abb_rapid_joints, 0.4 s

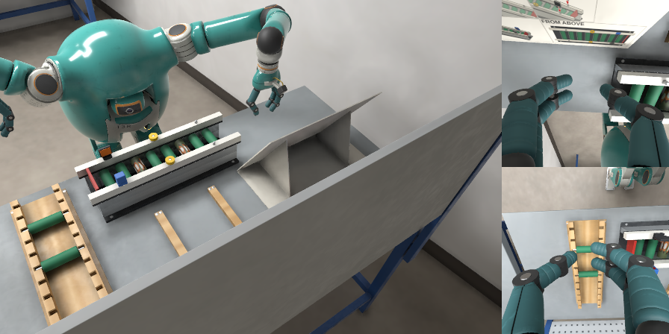R joints 68 138 -14 111 -40 104 114, 297 -384 293, 0 0 -100, 0 100 0, 17, tips 0 -20 144, 12 15 145, -12 15 145. L joints 119 88 -67 103 -70 106 -44, 469 311 192, 0 0 -100, 0 -100 0, 36, tips 0 28 146, 12 -25 147, -12 -25 147. Torso joints 387. Base. Camera 1207 -290 984, -52 40 -75, 56 82 5
T_ROB_R: MoveAbsJ [67.9,137.6,-13.8,111.4,-40.5,104.0,114.3], vmax, fine, tool0;
T_ROB_R: g_MoveTo 17.3;
T_ROB_R: Set_thumb [0.0,-19.5,144.3];
T_ROB_R: Set_index [11.5,14.8,145.4];
T_ROB_R: Set_middle [-11.5,14.8,145.4];
T_ROB_L: MoveAbsJ [119.2,88.2,-66.6,102.8,-69.8,105.8,-44.1], vmax, fine, tool0;
T_ROB_L: g_MoveTo 35.8;
T_ROB_L: Set_thumb [0.0,28.0,145.7];
T_ROB_L: Set_index [11.5,-24.8,146.6];
T_ROB_L: Set_middle [-11.5,-24.8,146.6];
Set_torso [387.4];
Set_base [0.0,0.0,0.0];

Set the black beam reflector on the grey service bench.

T_ROB_R: MoveAbsJ [69.6,135.5,-15.2,111.9,-40.7,103.8,113.1], vmax, fine, tool0;
T_ROB_R: g_MoveTo 16.7;
T_ROB_R: Set_thumb [0.0,-18.7,145.3];
T_ROB_R: Set_index [11.5,17.9,146.6];
T_ROB_R: Set_middle [-11.5,17.9,146.6];
T_ROB_L: MoveAbsJ [119.3,88.1,-66.6,102.8,-69.8,105.9,-44.0], vmax, fine, tool0;
T_ROB_L: g_MoveTo 36.2;
T_ROB_L: Set_thumb [0.0,27.3,145.7];
T_ROB_L: Set_index [11.5,-26.1,146.8];
T_ROB_L: Set_middle [-11.5,-26.1,146.8];
Set_base [0.0,0.1,0.0];
